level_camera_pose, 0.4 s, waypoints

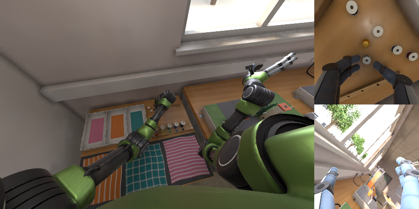R 550 304 461, 69 -36 62, 22 -72 -66, 126, tips 0 -75 146, 12 74 147, -12 74 147. L 23 763 467, 2 100 -2, -81 3 58, 27, tips 0 22 145, 12 -22 147, -12 -22 147. Base. Head -10 55. Camera 791, 0 82 57, 100 0 0
R637576365569464562522428434126t500500500i500500500m500500500 L506691367502600498419503558027t500500500i500500500m500500500 B500500500 E500500

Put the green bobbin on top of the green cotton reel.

L506695367502600498419503558027t500501501
